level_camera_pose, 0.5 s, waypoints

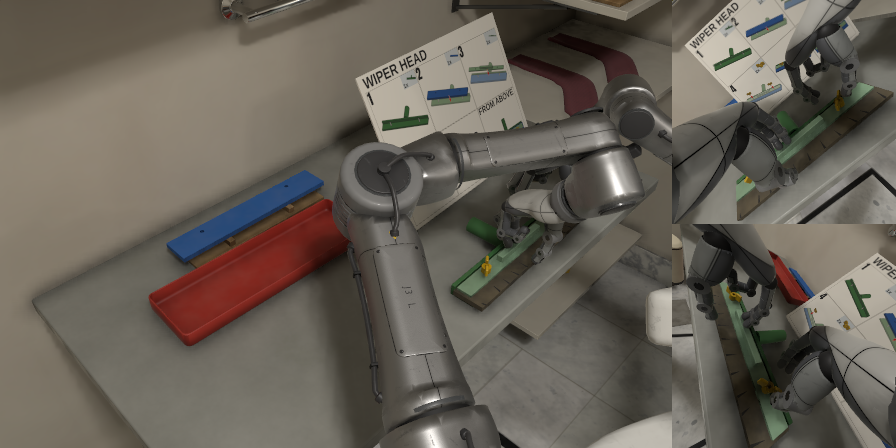R 362 705 921, 0 100 0, -100 0 9, 38, tips 14 23 135, 25 77 135, 7 78 135, -11 43 71. L 306 701 800, -2 100 3, 61 3 -80, 38, tips 14 -24 134, 26 -77 136, 7 -77 136, -11 -43 71. Base. Camera 752, -1 63 78, 100 2 0
R591676480500600500400500509038t500500500i500500500m500500500r500500500 L576675450498600503561503420038t500500500i500500500m500500500r500500500 B500500500

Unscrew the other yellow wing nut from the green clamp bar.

R591674480500600499400500509034t501503500i500497499m500497499r500501500 L576672450500600500563500422033t500498500i500502500m500502500r500499500
